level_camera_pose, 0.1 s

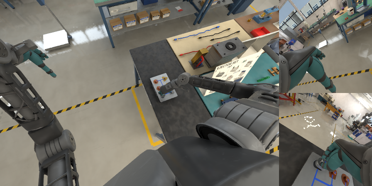R 202 750 240, 0 100 0, -95 0 -30, 9, tips 15 33 124, 23 58 125, 6 57 125, -10 43 56. L -408 357 247, 0 100 0, 59 0 -81, 96, tips 15 12 123, 21 -106 124, 4 -106 125, -13 -107 122. Base. Camera 835, 0 95 31, 100 0 0
R551688310500600500405500470009t500500500i500500500m500500500r500500500 L398589312500600500559500419096t500500500i500500500m500500500r500500500 B500500500

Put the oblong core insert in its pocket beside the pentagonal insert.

R551689310500600500405500468000t500509497i499496499m500495498
